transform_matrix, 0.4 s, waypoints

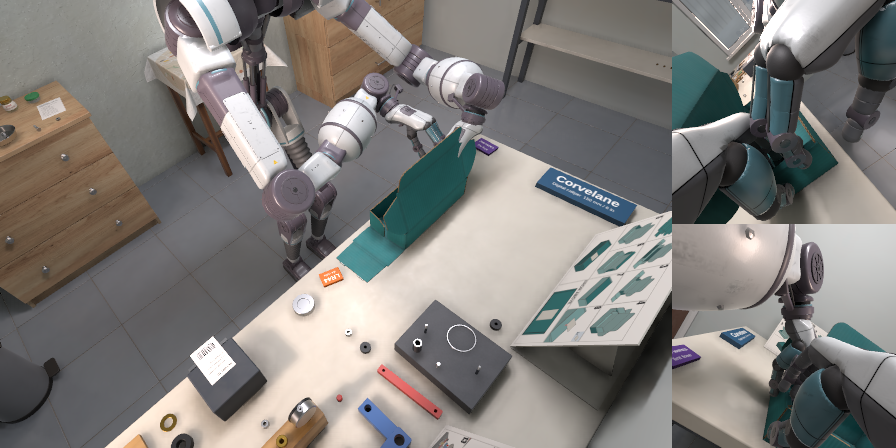R 543 152 81, 47 -3 -88, 88 -4 47, 45, tips 22 25 153, 30 91 155, 6 91 154. L 633 134 44, 14 0 -99, 5 100 0, 8, tips 21 -45 151, 30 -73 153, 6 -74 152. Base. Camera 1032 -675 907, -49 41 -77, 73 67 -10
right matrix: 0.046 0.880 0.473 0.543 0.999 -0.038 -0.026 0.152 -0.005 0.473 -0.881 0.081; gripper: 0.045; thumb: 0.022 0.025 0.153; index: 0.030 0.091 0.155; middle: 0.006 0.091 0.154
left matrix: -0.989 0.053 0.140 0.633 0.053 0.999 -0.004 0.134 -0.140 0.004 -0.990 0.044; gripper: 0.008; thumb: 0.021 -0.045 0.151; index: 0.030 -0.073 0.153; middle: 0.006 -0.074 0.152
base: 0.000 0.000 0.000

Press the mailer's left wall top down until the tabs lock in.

right matrix: 0.052 0.881 0.470 0.546 0.999 -0.046 -0.024 0.152 0.001 0.471 -0.882 0.075; thumb: 0.021 0.026 0.153; middle: 0.006 0.090 0.154
left matrix: -0.989 0.056 0.135 0.633 0.054 0.998 -0.016 0.134 -0.136 -0.009 -0.991 0.037; gripper: 0.001; thumb: 0.022 -0.055 0.148; index: 0.030 -0.068 0.152; middle: 0.006 -0.073 0.152
base: 0.000 0.000 -0.001
